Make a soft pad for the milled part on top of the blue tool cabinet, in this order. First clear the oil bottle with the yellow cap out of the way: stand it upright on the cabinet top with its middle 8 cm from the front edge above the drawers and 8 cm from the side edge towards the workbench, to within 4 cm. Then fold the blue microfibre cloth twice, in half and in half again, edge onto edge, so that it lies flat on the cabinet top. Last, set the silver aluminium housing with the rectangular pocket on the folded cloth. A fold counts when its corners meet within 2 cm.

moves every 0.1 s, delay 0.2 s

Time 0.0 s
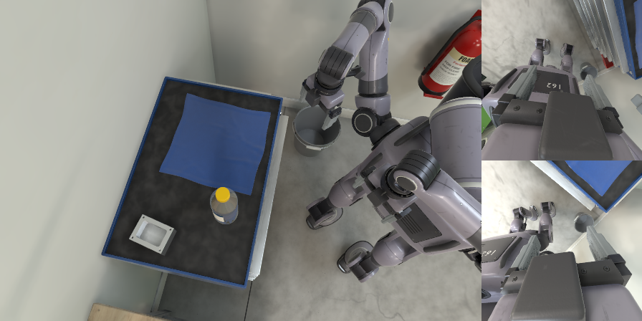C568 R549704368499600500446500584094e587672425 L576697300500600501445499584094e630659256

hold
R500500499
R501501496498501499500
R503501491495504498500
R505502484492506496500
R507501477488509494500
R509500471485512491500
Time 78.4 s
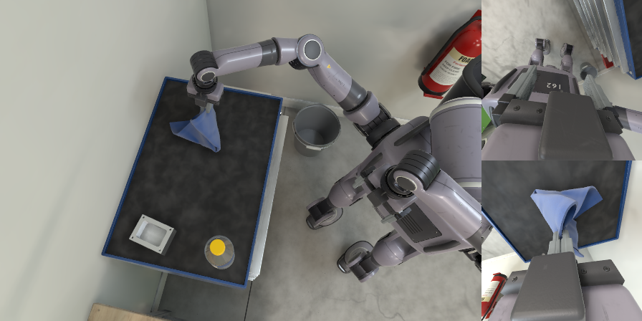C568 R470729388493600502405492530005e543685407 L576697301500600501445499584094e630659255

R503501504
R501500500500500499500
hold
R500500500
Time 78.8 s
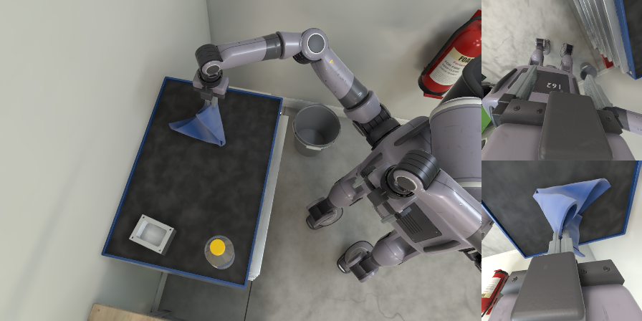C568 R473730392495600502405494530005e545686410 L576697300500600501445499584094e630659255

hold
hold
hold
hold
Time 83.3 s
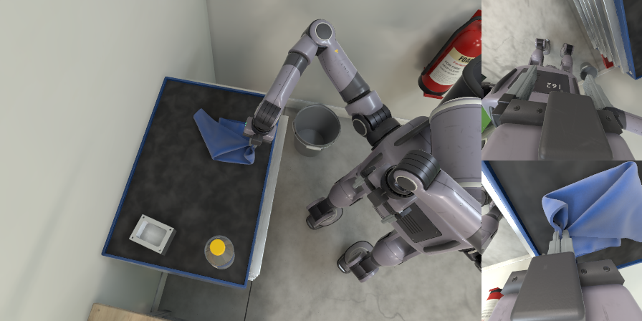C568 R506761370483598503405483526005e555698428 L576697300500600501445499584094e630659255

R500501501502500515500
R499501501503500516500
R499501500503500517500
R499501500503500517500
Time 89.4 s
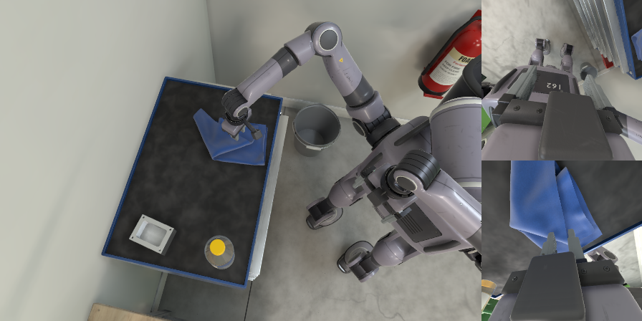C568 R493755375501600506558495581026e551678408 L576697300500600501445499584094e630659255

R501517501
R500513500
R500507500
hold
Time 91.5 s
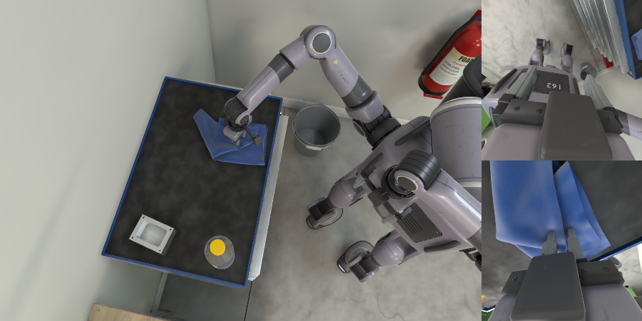C568 R493764376500600506558495581021e548680409 L576697300500600501445499584094e630659255

R501503501500500499492
R501504501500500500492
R501504501501500500492
R501504502501500499500
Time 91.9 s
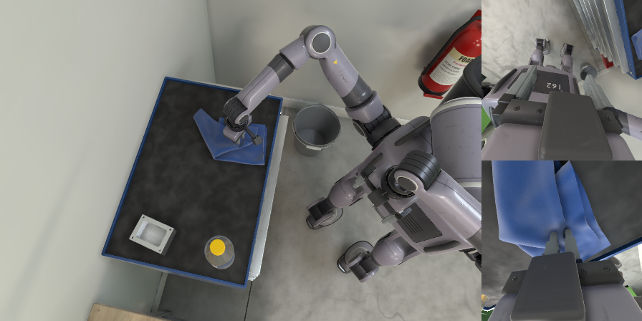C568 R493764376499600505558496581008e549681409 L576697300500600501445499584094e630659255

hold
hold
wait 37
R499495499
R498487497
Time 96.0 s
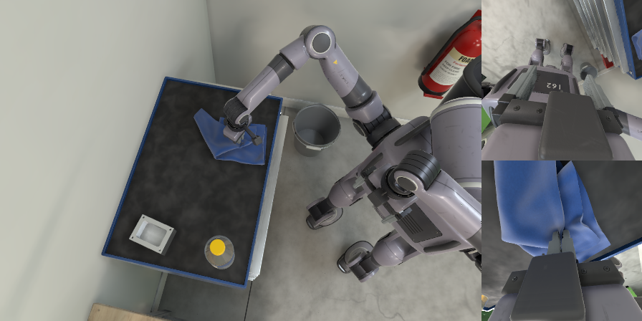C568 R493764376500600506558495581007e548681409 L576697300500600501445499584094e630659255

R497482495
R496482494
R498489496
hold
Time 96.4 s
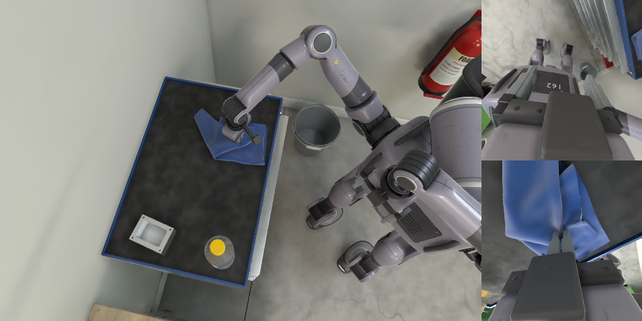C568 R492758374500600506558495581007e549679407 L576697300500600501445499584094e630659255

hold
hold
R502509503
R503516505
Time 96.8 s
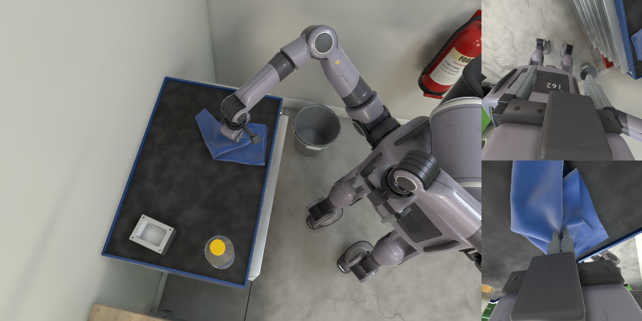C568 R492757374500600506558495581007e549679407 L576697301500600501445499584094e630659255

R502513504e499502501
R501505501
hold
R500500500
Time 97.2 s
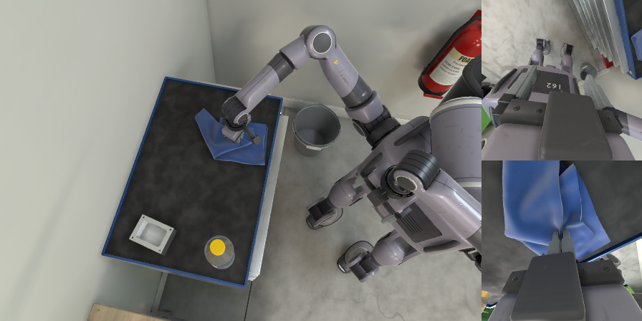C568 R493761375500600506558495581007e549679408 L576697301500600501445499584094e630659255

hold
hold
R500500500500500500523
hold
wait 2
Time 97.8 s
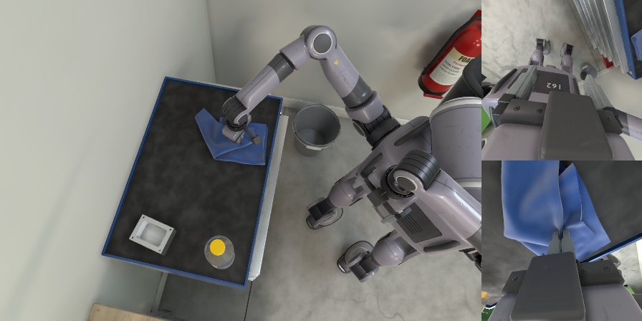C568 R493761375500600506558495581007e549679408 L576697300500600501445499584094e630659255

hold
hold
hold
hold
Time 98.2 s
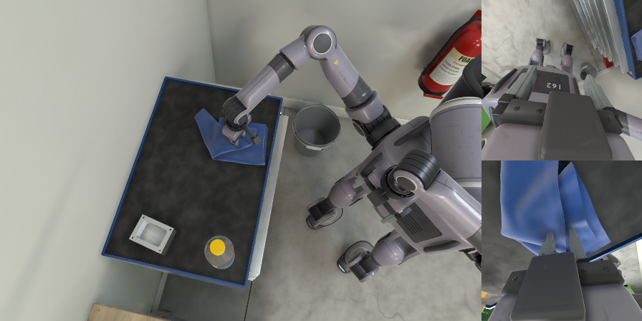C568 R493761375500600506558495581030e549679408 L576697300500600501445499584094e630659255

R500501500492500504500
R500501500484500509500
R500501501481500511500
R500500500482500510500
R498500496489500506500
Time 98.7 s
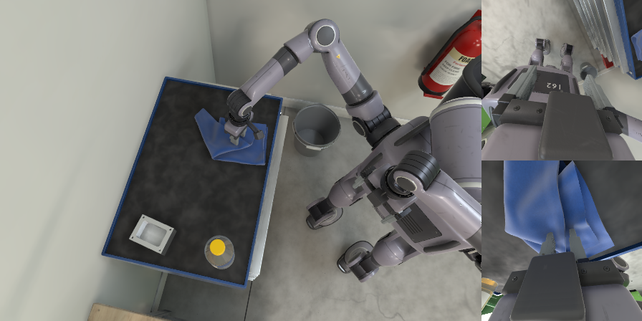C568 R493761375490599488557515581030e555684420 L576697301500600501445499584094e630659255

R496500493
R494501492
R494500492
R497500495
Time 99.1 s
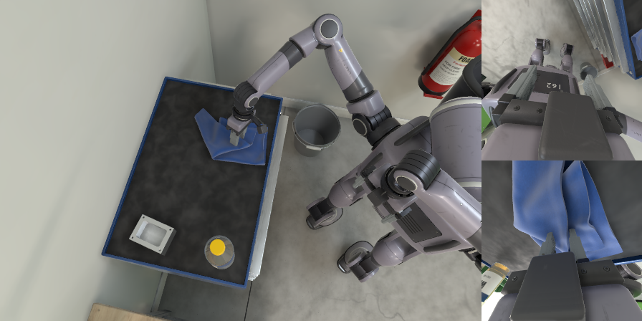C568 R491762373485597479556526579030e557688424 L576697300500600501445499584094e630659255

hold
R500500500
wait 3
R500500500500500500490
R500500500500500500490
R500500500500500500490
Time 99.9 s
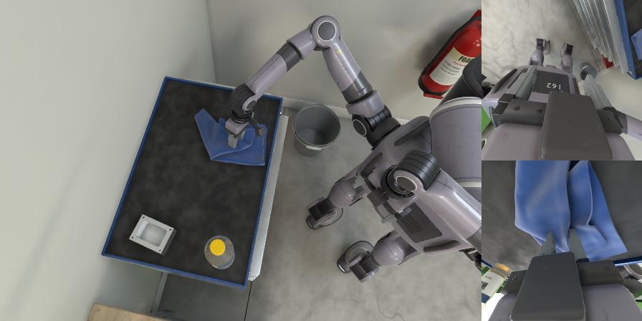C568 R491762372485597479556526579030e555688423 L576697300500600501445499584094e630659255

hold
hold
R500500500500500500490
R500500500500500500490
R500500500500500500495
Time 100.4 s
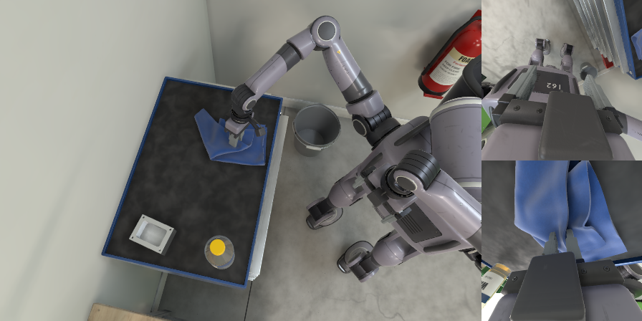C568 R491762372485597479556526579010e555688423 L576697300500600501445499584094e630659255

R500500500500500500495
hold
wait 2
R500500500500500500490
hold
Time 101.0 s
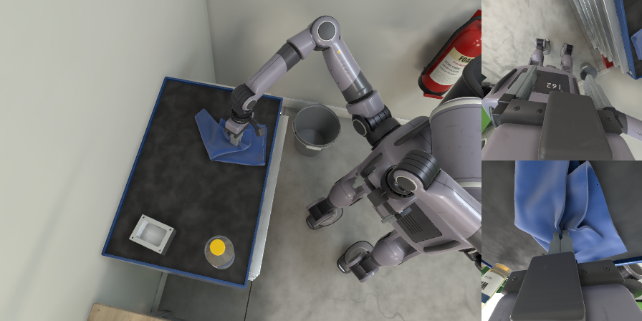C568 R491762372485597479556526579005e555688423 L576697300500600501445499584094e630659255

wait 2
R501493497504492498500e496493491
R503485495509485496500
R504484493511481496500
R505487493510479497500
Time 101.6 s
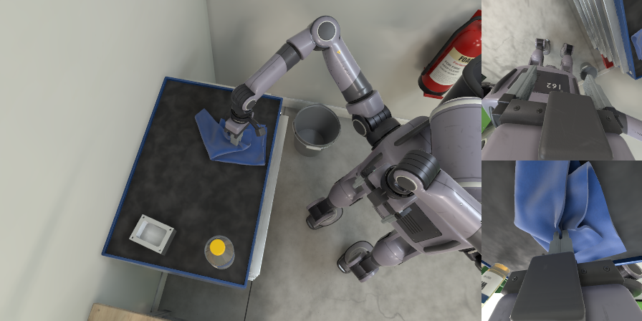C568 R491760371488598482551522583004e554685419 L576697301500600501445499584094e630659255

R506490494508477497500
R507491493507477497500
R507493493506478497500
R506494494506480497500
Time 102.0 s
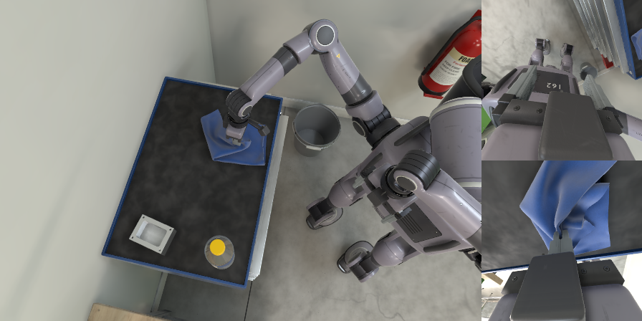C568 R493754368496600493524507597004e551683414 L576697301500600501445499584094e630659255

R503496497504487498500
R501498499501495499500
hold
hold
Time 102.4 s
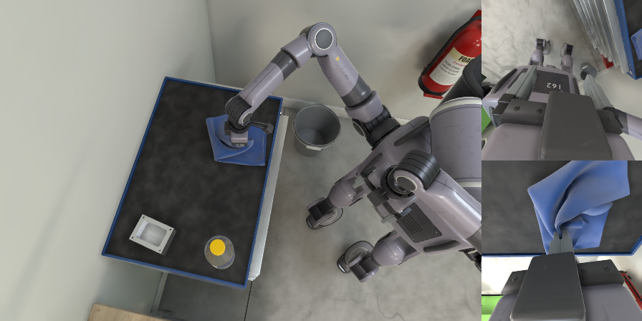C568 R495752366500600500501500600004e549682411 L576697300500600501445499584094e630659255

R494510505500494500500
R487520510500488500500
R486525512500487500500
R489522509500490500500
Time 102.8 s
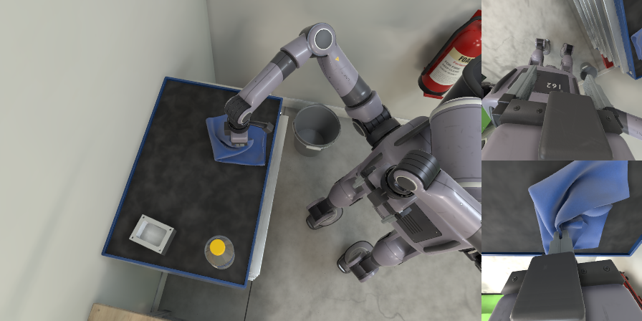C568 R494755367501600500495500600004e547684411 L576697300500600501445499584094e630659255

R494518505500494501500
R497515502
R499511502500500500500
hold
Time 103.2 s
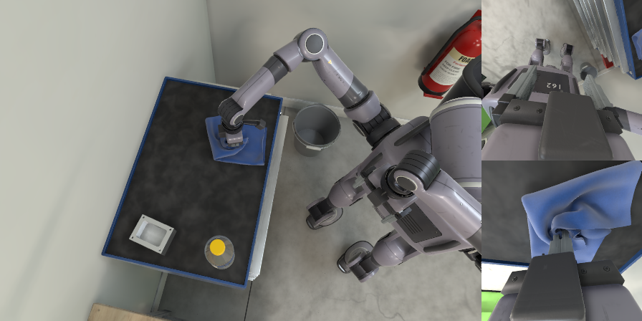C568 R490763370500600500483500599004e545688412 L576697300500600501445499584094e630659255

hold
R493507503
R487507504
R485507504
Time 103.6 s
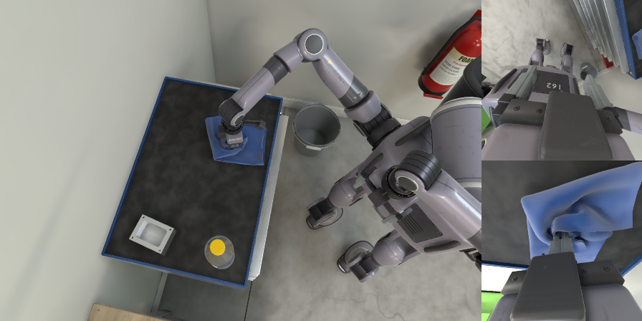C568 R489763371500600499483501599004e544689412 L577697300500600501445499584094e630659255

R487507504
R492508503
hold
hold
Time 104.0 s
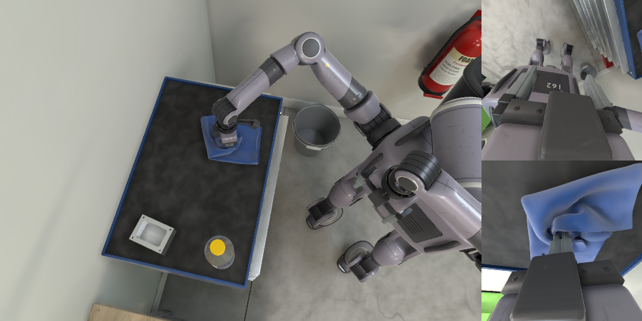C568 R484763372500600500483500599004e542689409 L577697300500600501445499584094e630659255

R499507502500500499526
hold
hold
hold
hold
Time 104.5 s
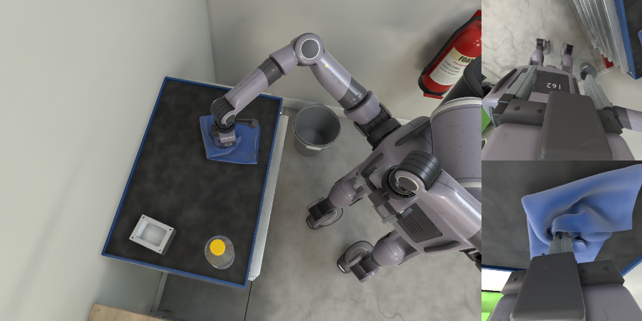C568 R484763372500600499483501598004e542690410 L577697300500600501445499584094e630659255

hold
hold
hold
hold
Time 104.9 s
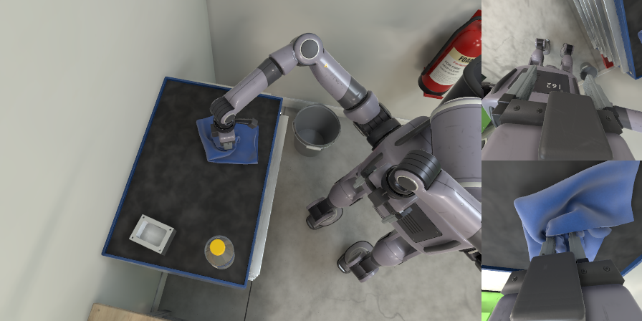C568 R484763372500600499483501598029e542690410 L576697300500600501445499584094e630659255

R500491500e503493497
R501477500501500500500
R506473500502493501500
R513479501502486502500
R518489502502479503500
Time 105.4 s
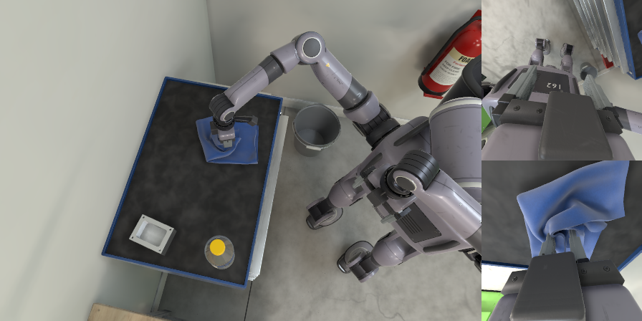C568 R484756372499600500479499598030e544686410 L576697300500600501445499584094e630659256

R521496502503474504500
R523498501504471505500
R523498501504471504500
R523499501503472504500
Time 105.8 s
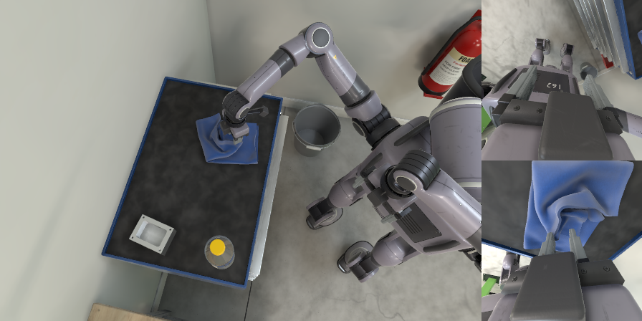C568 R493753372493600504446493584030e551687417 L576697300500600501445499584094e630659256

R523499501503472504500e515508519
R523499501503472504500
R522498501504473504500
R519499500503476503500
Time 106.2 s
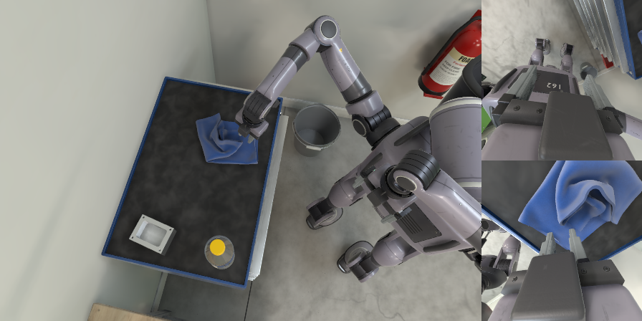C568 R503752373484599504418485555030e557690426 L576697300500600501445499584094e630659255

R515500500502482502500
R508500500501490501500
hold
hold
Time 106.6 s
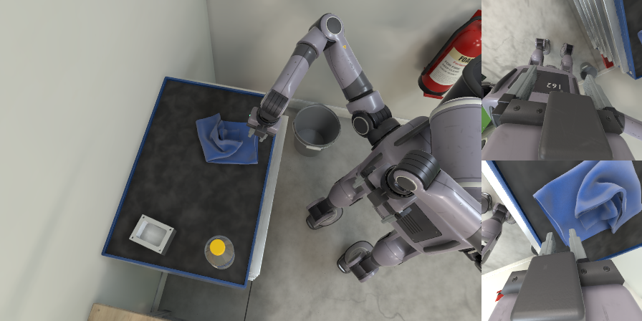C568 R509752372479598502407480530030e561695431 L576697301500600501445499584094e630659255

R498512499501492499506
R497524497502483500500
R497529496503480500500
R497526496502482500500
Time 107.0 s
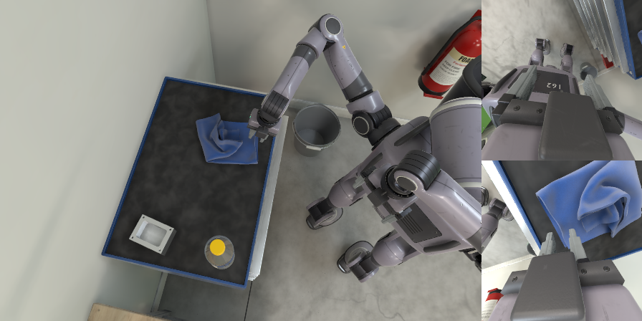C568 R508757372479598501404479518030e559697431 L576697300500600501445499584094e630659255

R498522498501489500500
R499518499e496504499
R500510500
R500507500
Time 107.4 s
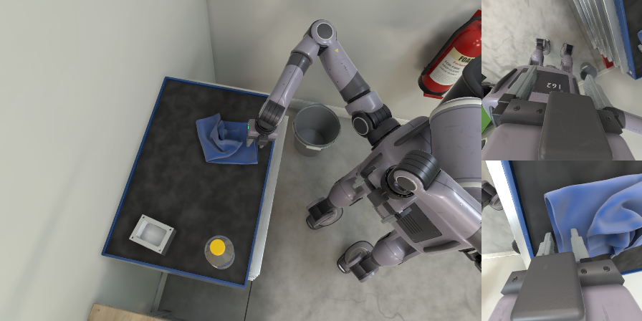C568 R507766371479598500402479501036e557701431 L576697301500600501445499584094e630659255

hold
hold
R500507500501500500464
hold
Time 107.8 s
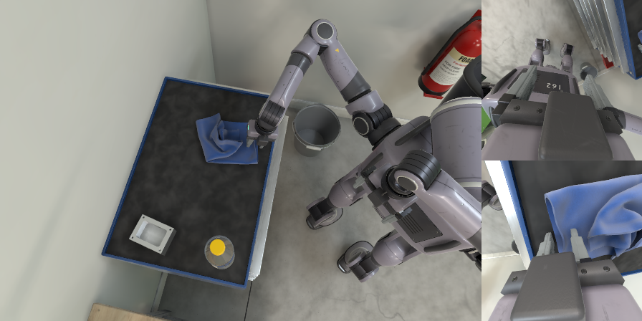C568 R507766371479598500402479501035e557701431 L576697300500600501445499584094e630659255

hold
hold
hold
hold
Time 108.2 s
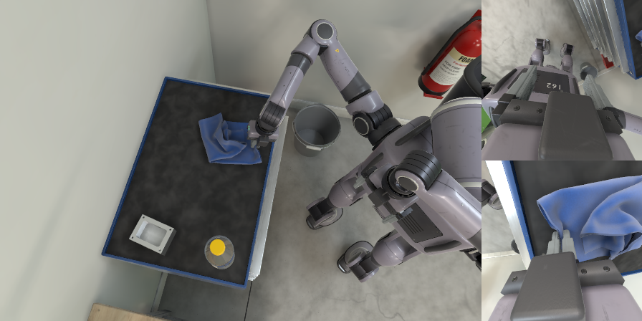C568 R507766371478598500402478501006e557701431 L576697300500600501445499584094e630659255

hold
R501507501500501498500
hold
hold
R500493501
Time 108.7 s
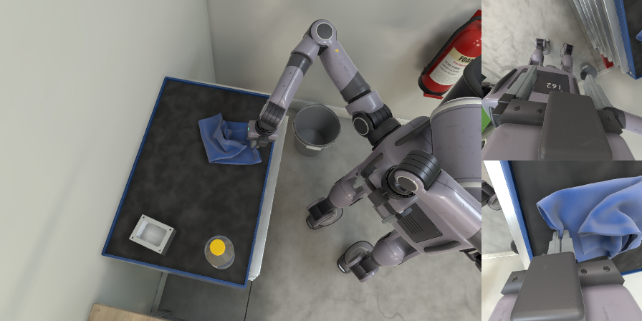C568 R507766370478598501402478501006e557701431 L576697300500600501445499584094e630659255

R498479501
R495467501500502499500
R494461502500505499500
R492459503499509498500
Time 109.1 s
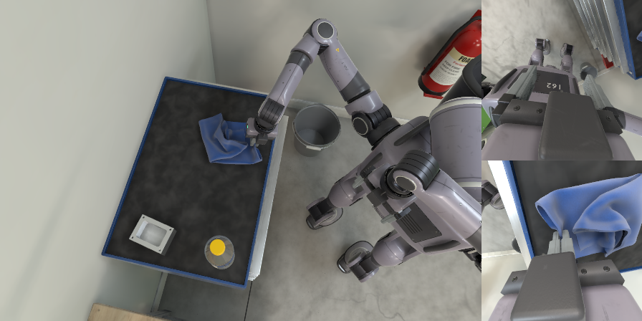C568 R506758371480598501402480502006e557698430 L576697301500600501445499584094e630659255

R489457505499512497500
R488455506499513497500
R487455506499513497500
R486455506500510499500
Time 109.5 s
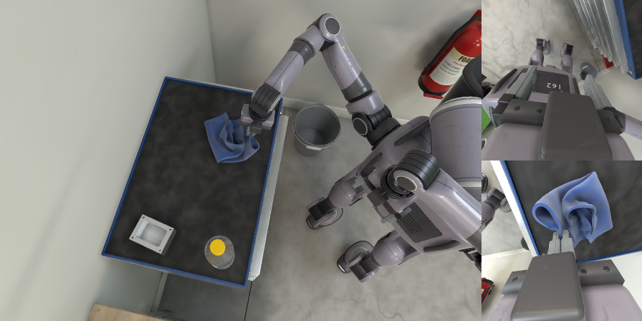C568 R502740373484599502403484517006e558689426 L576697301500600501445499584094e630659255

R484456506500506501500
R482457507500503503500
R480457507501502504500
R479458507501501505500
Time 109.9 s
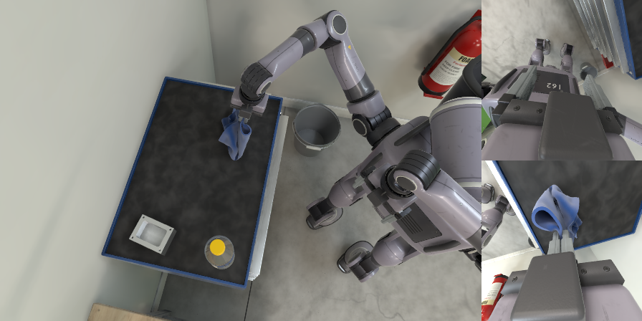C568 R496721376484599503405484527006e559681420 L576697300500600501445499584094e630659255

R480458506501500505500
R480458507501500505500
R481457506501500505500
R484460505501500505500
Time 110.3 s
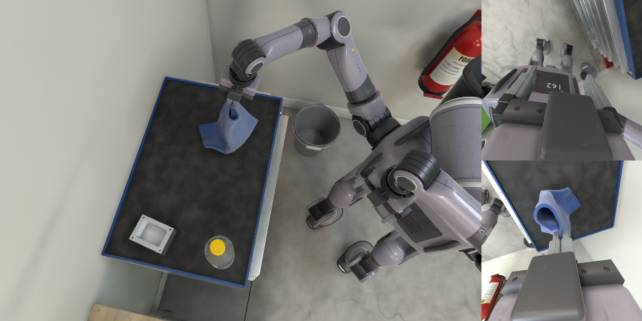C568 R487703379478597505406477527006e558674411 L576697301500600501445499584094e630659255

R486462505501501506500
R488463505501501507500
R490463504502500507500
R491466503502500507500
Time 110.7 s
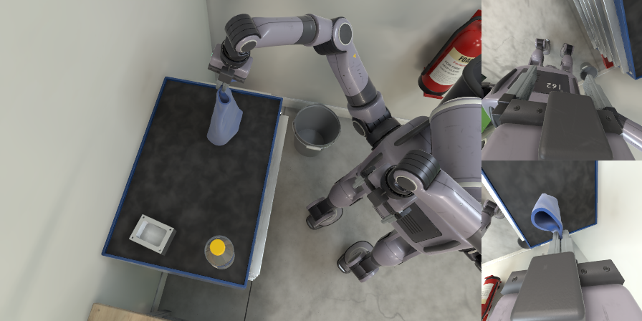C568 R482686382471596506408470527006e556669402 L576697300500600501445499584094e630659255

R492471502501500506500
R495483502
R498494501
hold
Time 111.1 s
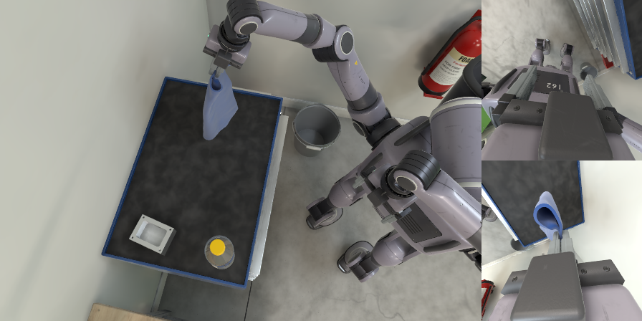C568 R479675383464593507411464526006e554666394 L576697300500600501445499584094e630659255

hold
R500500500501500501500
hold
hold
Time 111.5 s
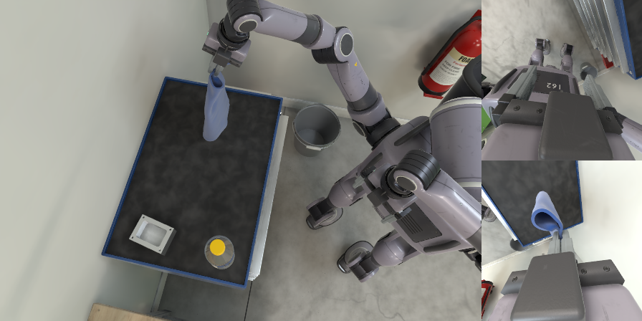C568 R479675383464593508411463526006e554666394 L576697300500600501445499584094e630659255

hold
hold
hold
hold
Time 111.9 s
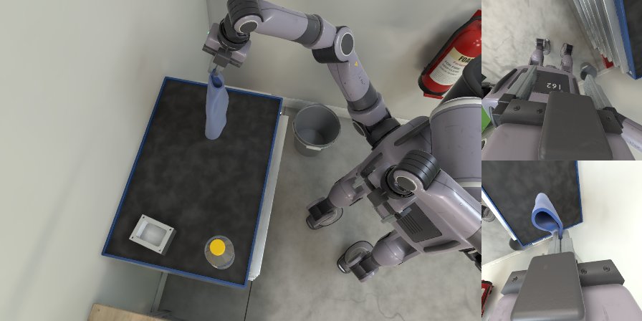C568 R479675383464593508411463526006e555666394 L576697300500600501445499584094e630659255

hold
hold
hold
hold
